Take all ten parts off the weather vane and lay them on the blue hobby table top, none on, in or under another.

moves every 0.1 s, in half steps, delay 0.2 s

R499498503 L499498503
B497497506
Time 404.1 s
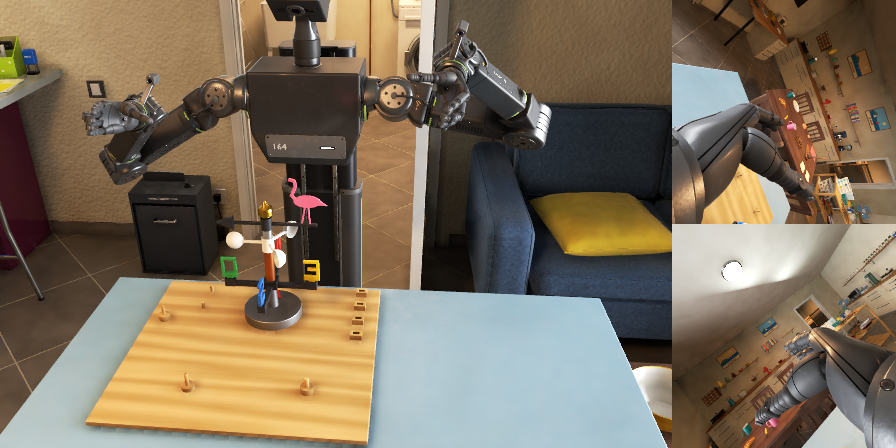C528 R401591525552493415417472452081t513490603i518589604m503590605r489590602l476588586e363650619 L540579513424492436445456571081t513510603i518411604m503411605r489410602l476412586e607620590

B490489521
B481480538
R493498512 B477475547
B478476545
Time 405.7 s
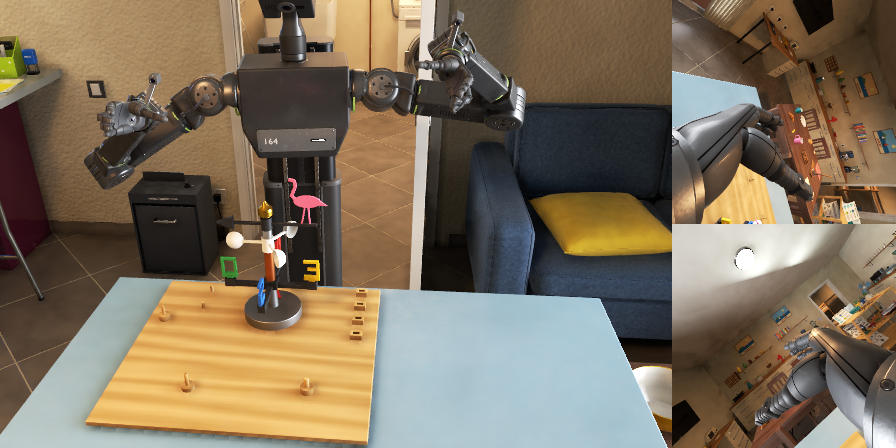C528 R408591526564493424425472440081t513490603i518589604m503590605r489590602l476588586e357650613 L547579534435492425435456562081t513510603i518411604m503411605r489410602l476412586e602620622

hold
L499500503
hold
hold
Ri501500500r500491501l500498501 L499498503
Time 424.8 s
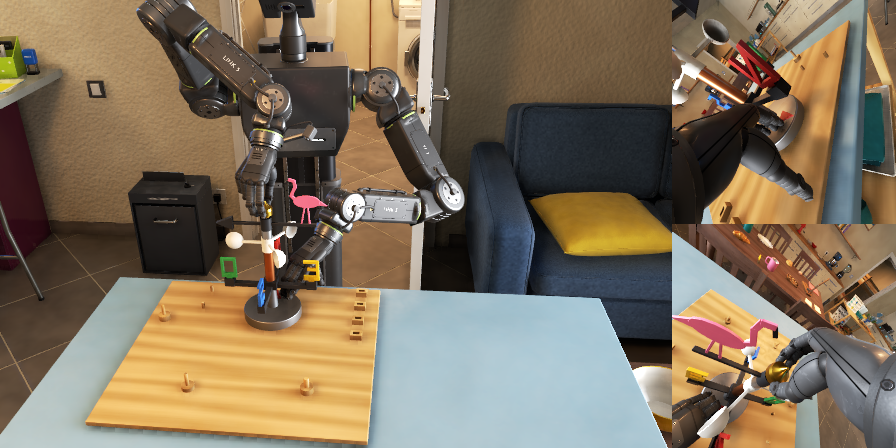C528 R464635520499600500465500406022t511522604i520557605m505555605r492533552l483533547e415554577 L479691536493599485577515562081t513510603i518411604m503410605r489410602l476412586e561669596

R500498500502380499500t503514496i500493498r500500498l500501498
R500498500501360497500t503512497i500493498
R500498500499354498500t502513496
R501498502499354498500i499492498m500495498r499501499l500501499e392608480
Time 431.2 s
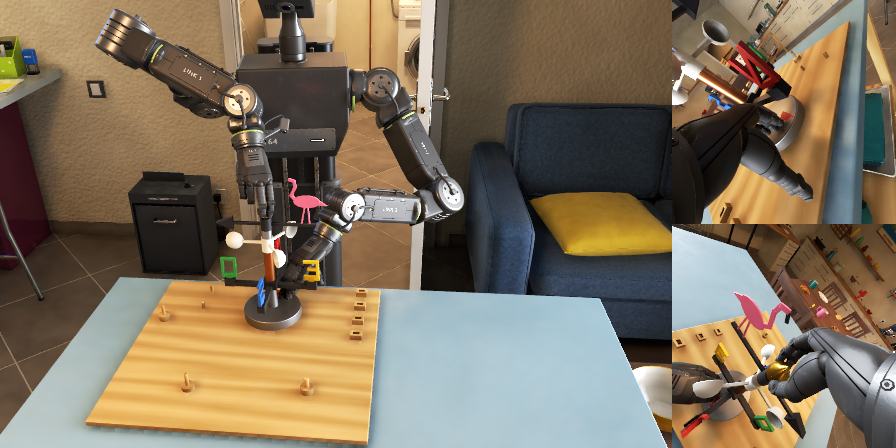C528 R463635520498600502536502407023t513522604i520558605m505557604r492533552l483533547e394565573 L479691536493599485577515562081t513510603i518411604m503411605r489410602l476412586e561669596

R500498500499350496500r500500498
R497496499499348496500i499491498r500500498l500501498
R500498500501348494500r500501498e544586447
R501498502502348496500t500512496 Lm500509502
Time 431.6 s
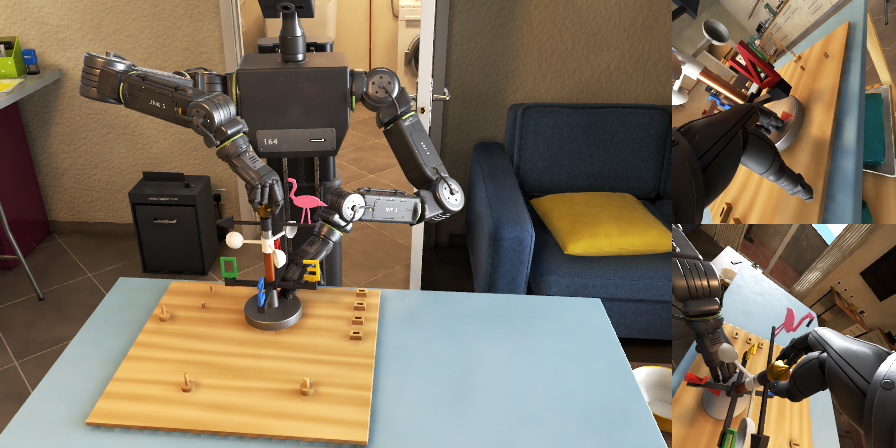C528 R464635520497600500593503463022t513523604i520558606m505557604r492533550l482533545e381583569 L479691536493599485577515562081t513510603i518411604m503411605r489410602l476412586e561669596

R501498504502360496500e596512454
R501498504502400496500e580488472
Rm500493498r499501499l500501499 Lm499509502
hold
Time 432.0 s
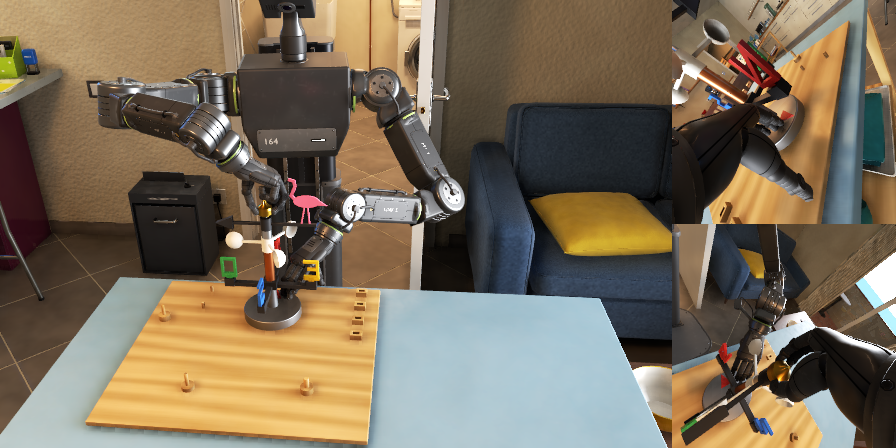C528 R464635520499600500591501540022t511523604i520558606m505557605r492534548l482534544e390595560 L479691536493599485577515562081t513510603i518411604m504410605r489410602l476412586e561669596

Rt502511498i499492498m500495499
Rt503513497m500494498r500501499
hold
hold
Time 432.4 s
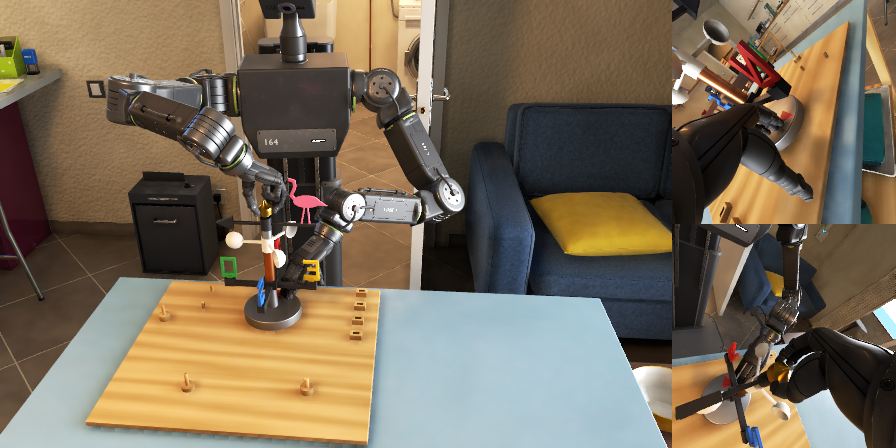C528 R464635520500600500584500554022t511522604i520557605m505556605r491535548l482535543e396592559 L479691536493599485577515562081t513510603i518411604m503410605r489410602l476412586e561669596

R499498503498496501500t501506499i499496499m500497499e507490500
R499498503498492501500t499500500i500501500m500501500r500499500e516476502
R498498501498518501500t500499500e494462513
R498498501498566501500t500498500i500502500m500502500 Lm499509503
R498498501498612501500t500498500i500502500m500502500e423462543
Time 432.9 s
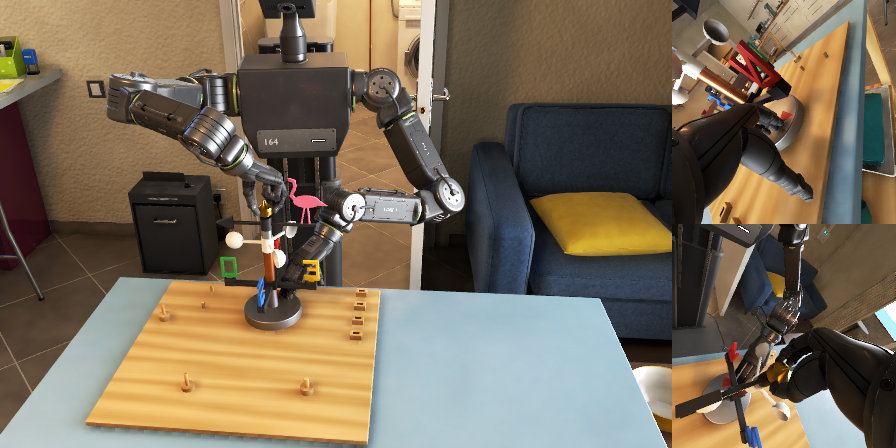C528 R464635520500600500583500556023t511522604i520558606m505557605r492535547l482535543e397591559 L479691536493599485577515562081t513510603i518411604m503410605r489410602l476412586e561669596

R497498502500638500500t500497500i500503500m500503500
R499498503499648498500i500503500m500503500e446418564
R501498502498650497500m500502500 Lm500509502
R505498504497642495500 Lm500509501
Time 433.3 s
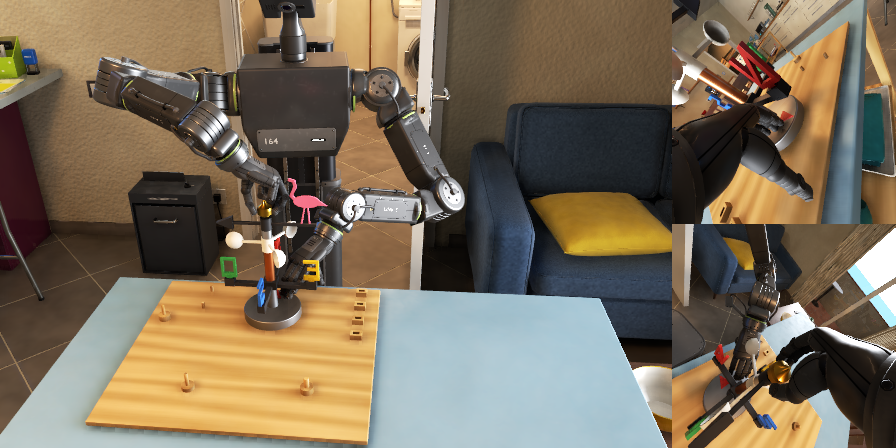C528 R463635520497600500599503512029t510519604i520560606m505560605r492535547l482535543e388584565 L479691536493599485577515562081t513510603i518411604m503410606r489410602l476412586e561669596

R505496504496630493500t501499500r500500503l500500502
R501496504497620495500t502499500r500499503l500499503e625358579 Lm500508501
R497494502498618497500i500499500r500499506l500498505e624398565
R496496501498622497500e602440539
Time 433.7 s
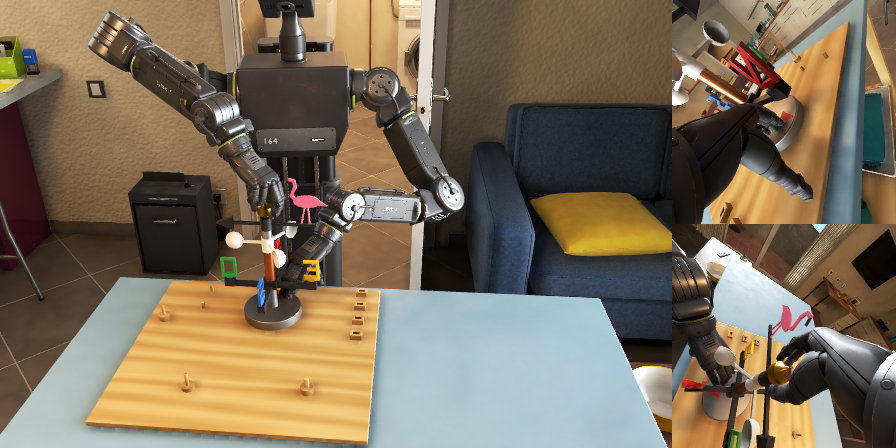C528 R464636520498600501578502438032t510518604i520562606m505562605r492535548l482535543e392563575 L479691536493599485577515562081t513510603i518411604m503411605r489410602l476412586e561669596

R497496499497628499500t501505500i500494500m500495500r500500505l501499504e580476510 Lm500509502
R499496498496638501500i500494500e564508477
R502496499494624502500i500497500m500495500e547526462
R501498502494590502500t500501500i499497499m500499500e529528464
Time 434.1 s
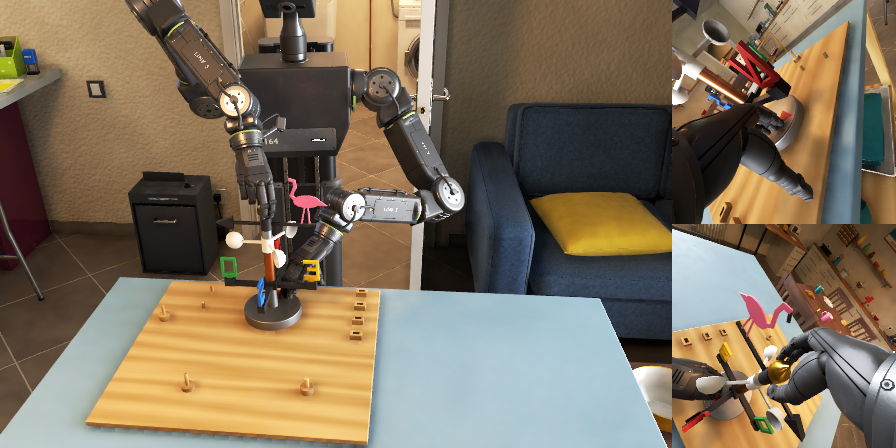C528 R464635520500600502523502403032t512517604i520561606m505561605r492533554l482533548e409550583 L479691536493599485577515562081t513510603i518411604m503410605r489410602l476412586e561669596

R501498502496526501500t501506499i499496499m500498499r500500499e479536464 Lm500509502
R501500502497454499500t502512497i499493498m500496498r500500497l500500498e403562458
R498500501500398500500t502512497m500495498
R496498501499366498500
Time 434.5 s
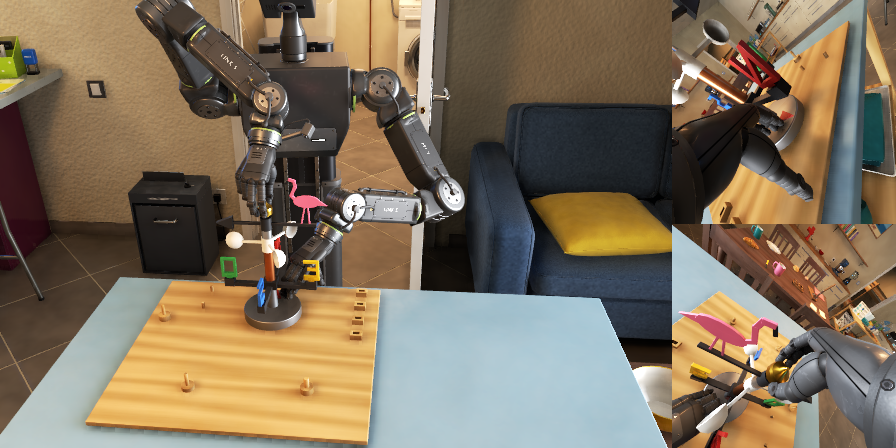C528 R464635520500600500471500404025t512520605i520558605m505558605r492534555l483533550e414554577 L479691536493599485577515562081t513510603i518411604m504410605r489410602l476412586e561669596

R498498501499354498500t501512497i499492498m500494498r500500498l501500498
R501498502499350498500t500513496i499491498m500493498r500500498e386602483
R500498500499350498500i499490498r500500498l501500498e409626471
R499498498498350497500r500500498l500500498
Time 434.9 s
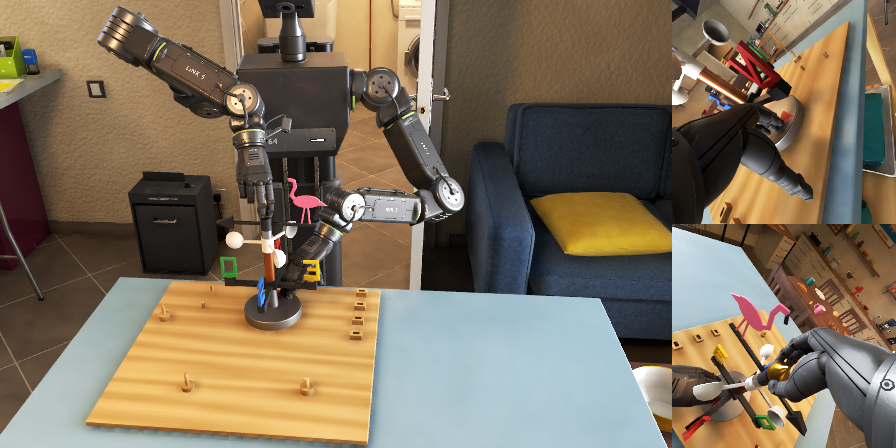C528 R464635520499600501532502405023t513523604i520558605m505557605r492534552l482533548e392565573 L479691536493599485577515562081t513510603i518411604m503411605r489410602l476412586e561669596

R497498499499350496500r500500498
R498498501501348494500e518604450
R499498503502348496500r500501498l500501498
R499498503502346496500e588546445
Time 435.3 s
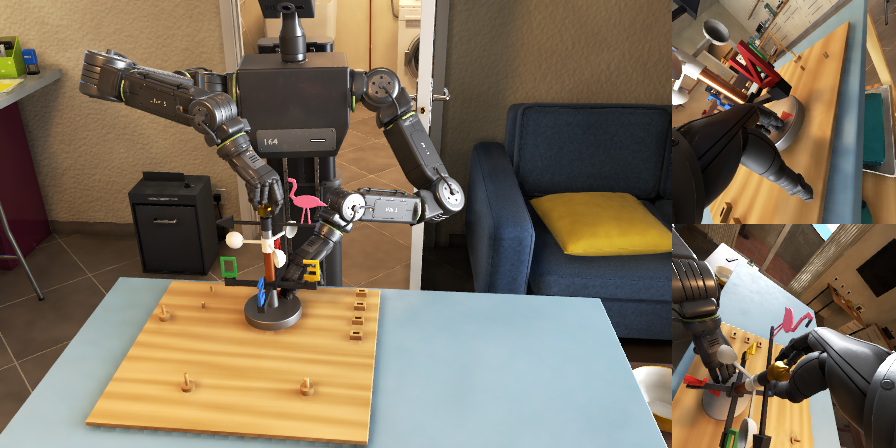C528 R464635520497600500591503459022t512522604i521557605m505556605r492533550l483533545e381585568 L479691536493599485577515562081t513510603i518411604m504411605r489410602l476412586e561669596

R501498504502368496500t501507499i499495499m500497499l500500499e597500458
R501498504502406496500t501500500i501500500m500499500r500499501l500499501e583466477
R499498503501472497500t501499500i500501500m500501500r500499501e534450502
R499498503500546500500t501499500i500502500m500502500
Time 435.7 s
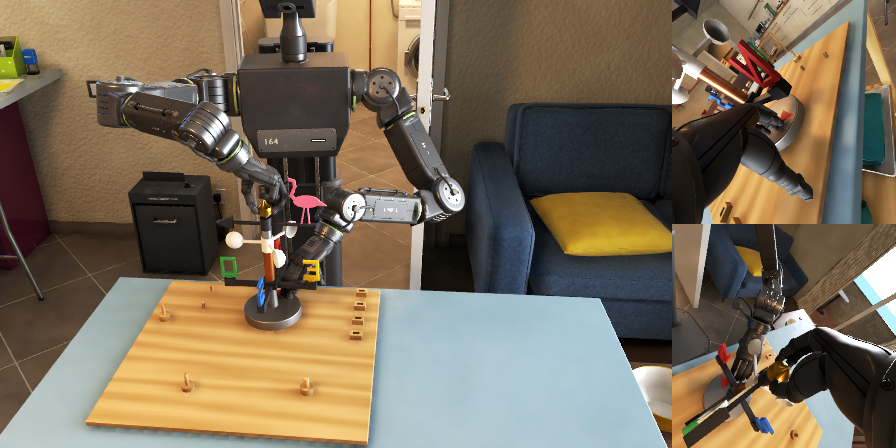C528 R464635520499600500592501538022t512523604i521557606m505557605r492534548l482534544e391594560 L479691536493599485577515562081t513510603i518411604m504410605r489410602l476412586e561669596

R498498501498602501500t500499500i500503500m500503500 Lm499509502
R498498501498634501500t500498500i500504500m500503500
R498498501499646498500
R501498502498650497500t500499500e480394568
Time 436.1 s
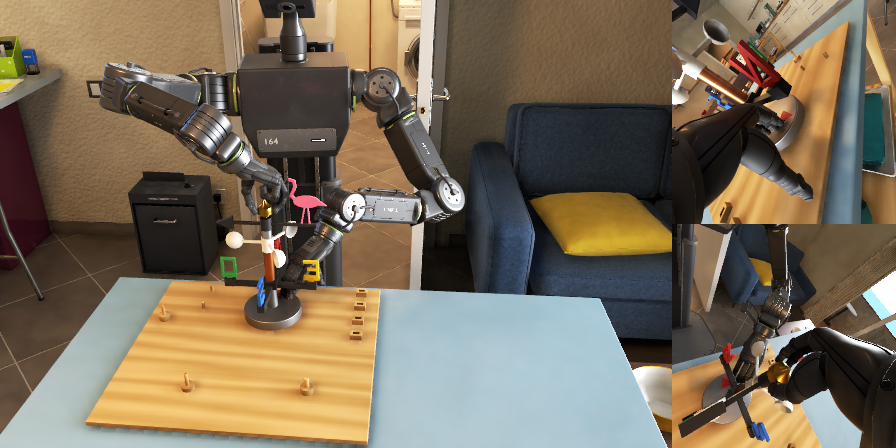C528 R464635520499600500594501533027t512520604i521559606m504559605r492533549l482532545e392586562 L479691536493599485577515562081t513510603i518411604m503410605r489410602l476412586e561669596

R505496504497644495500
R505496504497632495500t501499500r500500503l500500502
R502494503497622495500i499500500e629350581 Lm500508503
R498494501496620498500m501501500l500500502e631384570
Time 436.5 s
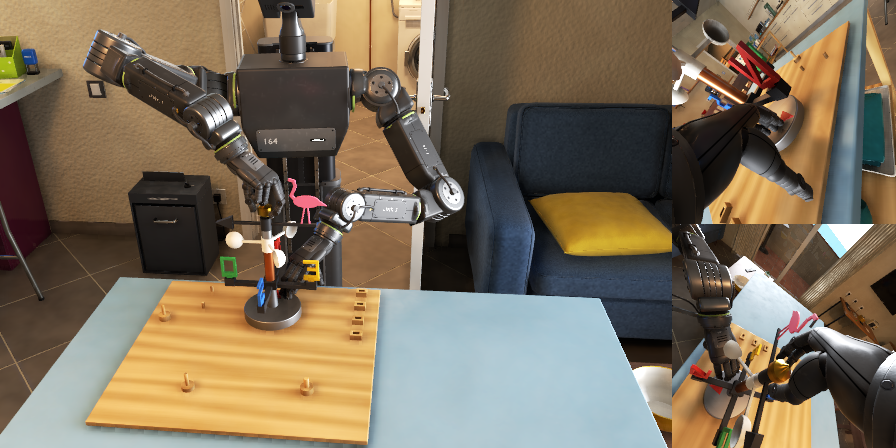C528 R463635520497600501589503455031t512518604i521562606m504561605r492533549l482532545e387571572 L479691536493599485577515562081t513510603i518411604m503411605r489410602l476412586e561669596

R497496502496622498500r500500502e613428546
R497496499496628498500t500504500i500494500m501495500r499501504l500500504e586470515
R499498498494636499500m500495500e566504481 Lm500509502
R501496497494626499500i500494500m500495500e550524463 Lm500509501
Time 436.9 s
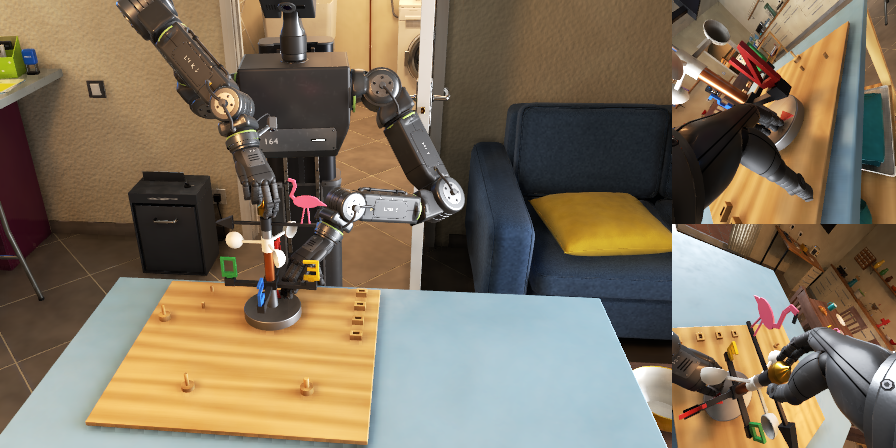C528 R464635521499600502541502409032t513518604i520562606m505562605r492533552l482532547e406551582 L479691536493599485577515562081t513510603i518411604m503410606r489410602l476412586e561669596

R500498500496592501500t500499500i499497499m500499499e531528463
R501498502496534501500t501505499i499496499m500498499r500500499l500500499e486534464
R502498503498460501500t502512497i499495498m500496498r500500497l501500498e412560457
R501498502500404500500t502516496i499493498m500494498
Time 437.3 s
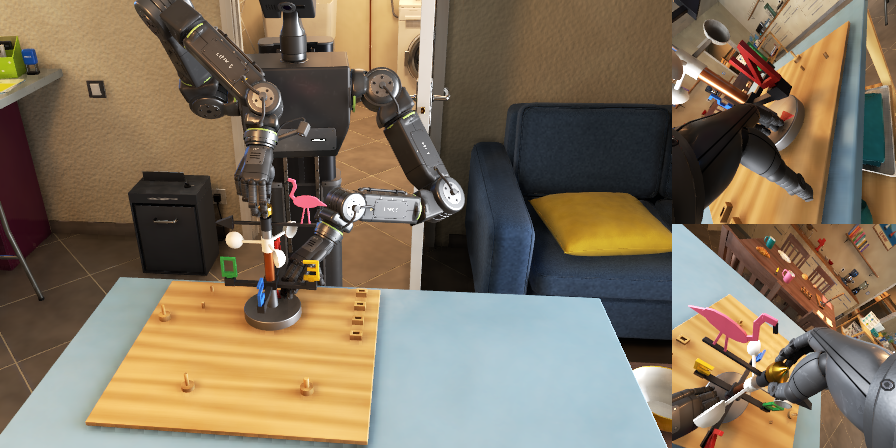C528 R463635520500600501475501403025t512520604i520557606m505557605r491534556l482532550e414552579 L479691536493599485577515562081t513510603i518411604m504410605r489410602l476412586e561669596

R498498501500370500500t502514497l501501498 Lm499509502
R498498501499356498500i499491498m500493498r500500498l501500498
R501498502499350498500t501513497r500500498e382602484
R500498500498350497500r500500498l500500498e402628471
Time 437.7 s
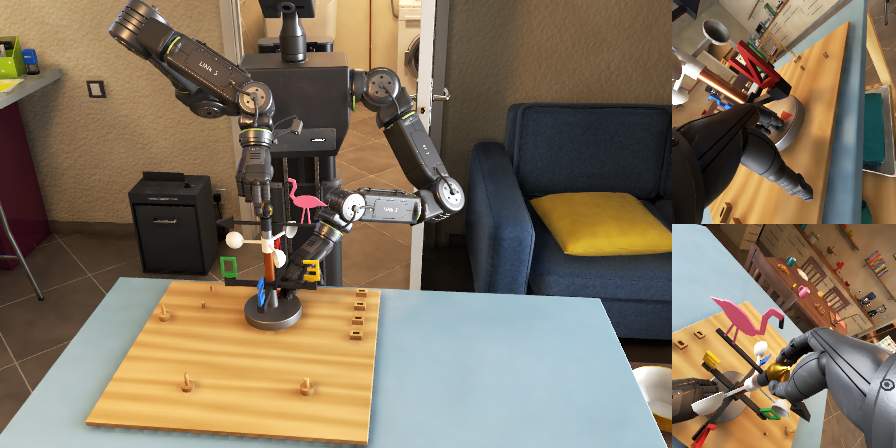C528 R464635520499600501510501401023t513522604i520558605m505557605r491534553l482533548e399562574 L479691536493599485577515562081t513510603i518411604m503411605r489410602l476412586e561669596

R499498498499350496500r500500498l500500498
R497498499499350496500 Lm499507502
R498498501499348496500r500500498l500500498
R501498502501348494500e552580447
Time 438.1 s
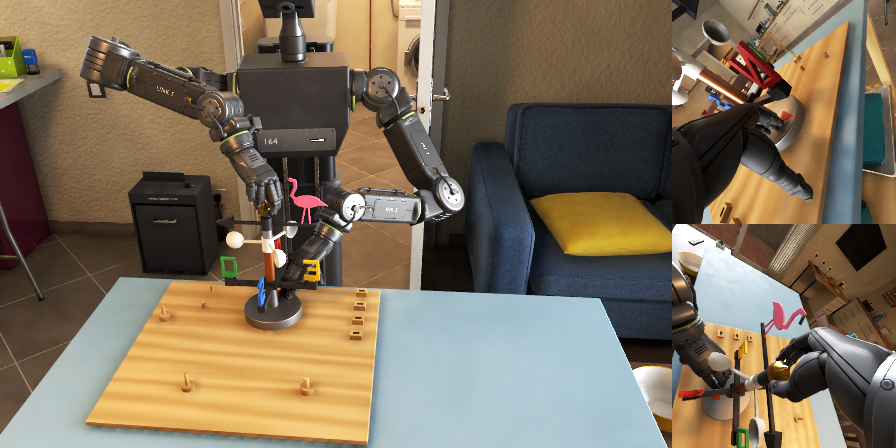C528 R464635520498600501580502440022t512523604i520558605m505557605r492534551l482533546e382579570 L479691536493599485577515562081t513510603i518411604m503411605r489410602l476412586e561669596

R502498503502348496500e586552444
R501498504502364496500t500507498i499495499m500496499e599500457
R501498504502402496500t500501500i500499500m500499500l500500501e585468476
R499498503501460497500t501499500i500501500m500501500r500500501e544452498
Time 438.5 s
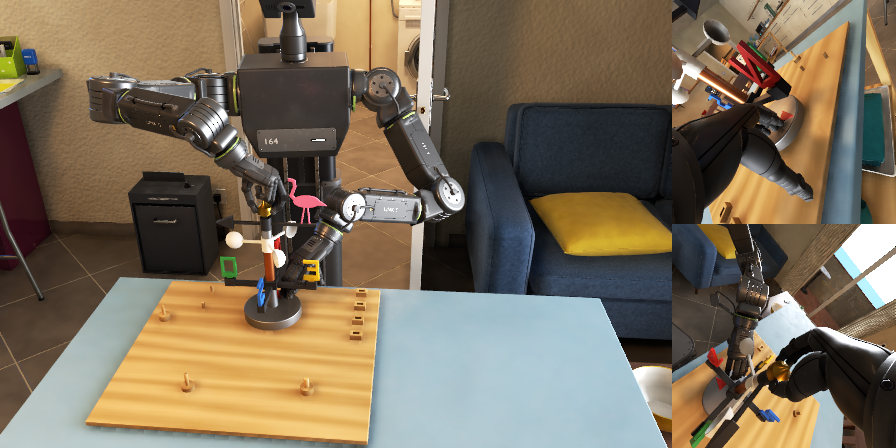C528 R464635520498600500598502517022t513523604i520558606m505557605r492534549l482533544e387594562 L479691536493599485577515561081t513510603i518411604m503410605r489410602l476412586e561669596

R499498503499534498500t501499500i500502500m500502500
R497498502498592501500t501499500i500503500m500503500
R497498502498630501500t501499500i500504500m500503500
R498498501499644498500t501498500
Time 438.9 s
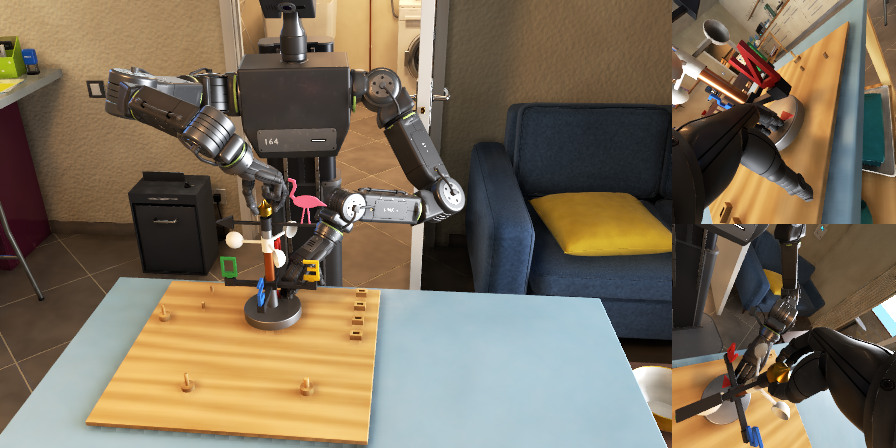C528 R464635520500600500587500549026t512520605i520559606m505558605r492534550l482533545e395588560 L479691536493599485577515561081t513510603i518411604m503410605r489410602l476412586e561669596

R501498502498650497500m500501500 Lm500507502
R504496502497646495500t500499500
R505496504497634495500t500499500r500500501l500500501
R502494503497620495500r500500503e622348581
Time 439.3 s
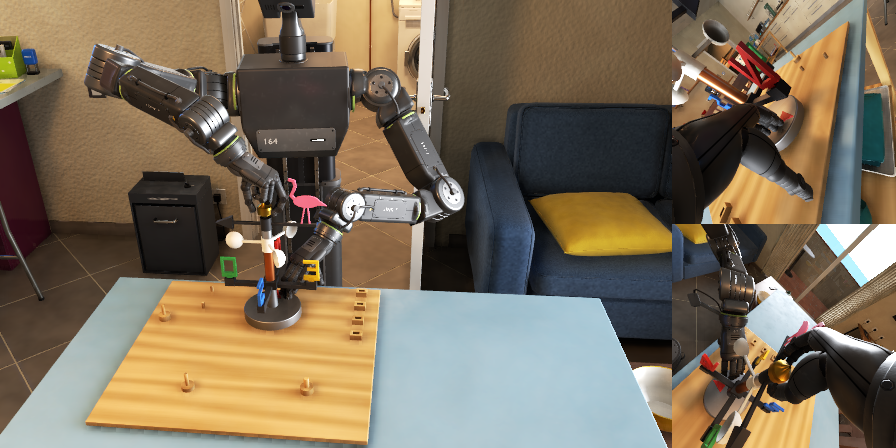C528 R463635520497600500597503478031t513518604i520562606m505561605r492534550l482533545e386577569 L479691536493599485577515562081t513510603i518411604m503411605r489410602l476412586e561669596

R498496501498616497500i500499500r500500503l501499502e626384569
R496496501496618498500r500500503l501499502e613424548
R497498499497624499500t500503500i500496500m500497500r500500503l500500504e591462522
R499496498494634499500t500505500i500494500m500495500l500501503e571494492
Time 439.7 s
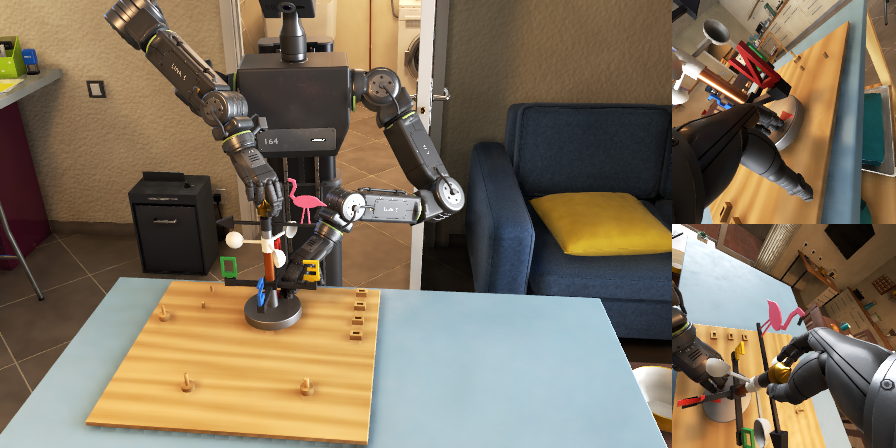C528 R464635520499600501560502420032t513518604i520562606m505561605r492534552l482533546e401554580 L479691536493599485577515562081t513510603i518411604m503410605r489410602l476412586e561669596

R501496497494632499500i500494500m500495500e555520467
R502496499494602499500t500501500i500498500m500499500e535526463
R501498502496566501500t501505499i499497499m500499499e521524470 Lm500508501
Rt502512497i499496498m500497498r500500498l500500498
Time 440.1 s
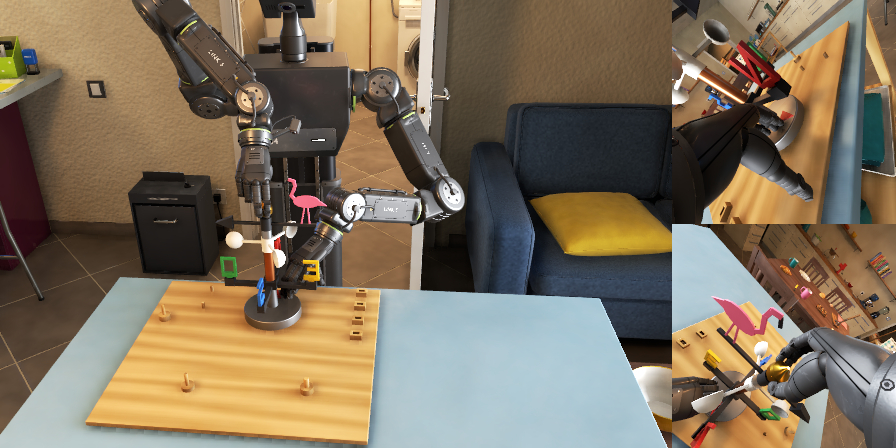C528 R464635520500600502493502400026t512520605i520559606m505558605r492534555l482533550e413551581 L479691536493599485577515562081t513510603i518411604m503410605r489410602l476412586e561669596

Rt502516496i499494498m500494498
Rt503514496m500495498r500500497l501500498 Lm500508502
Rt503515496i499493499m500494499l501501498
Rr500500498
